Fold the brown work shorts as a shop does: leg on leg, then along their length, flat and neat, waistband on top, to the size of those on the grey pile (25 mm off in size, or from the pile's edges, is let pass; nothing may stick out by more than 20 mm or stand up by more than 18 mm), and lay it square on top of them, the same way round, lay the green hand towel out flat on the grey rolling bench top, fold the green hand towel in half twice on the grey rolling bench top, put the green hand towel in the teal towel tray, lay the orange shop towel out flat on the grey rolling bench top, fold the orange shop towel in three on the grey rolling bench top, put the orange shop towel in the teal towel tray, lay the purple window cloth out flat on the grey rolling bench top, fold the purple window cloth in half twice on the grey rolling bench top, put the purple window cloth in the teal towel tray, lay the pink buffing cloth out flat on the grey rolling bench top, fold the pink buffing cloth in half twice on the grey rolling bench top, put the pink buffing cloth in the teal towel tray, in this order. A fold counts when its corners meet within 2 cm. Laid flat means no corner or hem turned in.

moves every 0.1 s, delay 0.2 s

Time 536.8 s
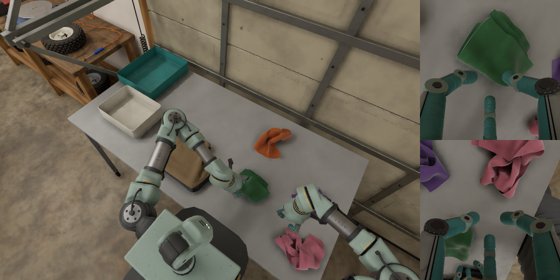C557 R581741315499600500417500444036t500474647i522513646m478512646e618674256 L535762360540590518582456536042t500529646i525485647m475485647e459686393

L495501528500519497500
L495501528500519497500
L496501528500519497500e474498501
L499500528500520497500
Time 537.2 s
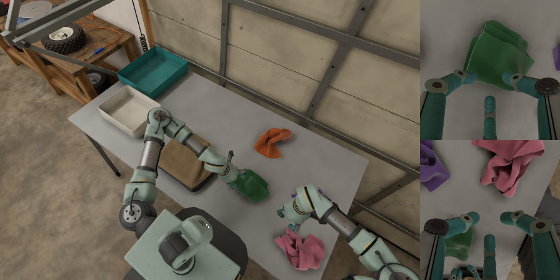C557 R581741315499600500417500444036t500474647i522513646m478512646e618674256 L533763370546588507587453515042t500529646i525485647m475485647e445687395

L501500528500519497500
L502501527500519497500
L503502525501519497500
L505501522501520497500
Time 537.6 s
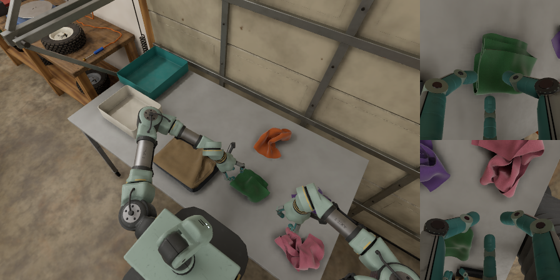C557 R581741315499600500417500444036t500474647i522513646m478512646e618674256 L533763380549587495587450494042t500529646i525485647m475485647e439686395

L506502519500520497500
L507502516500520497500
L508505513499520497500
L509509511499520497500
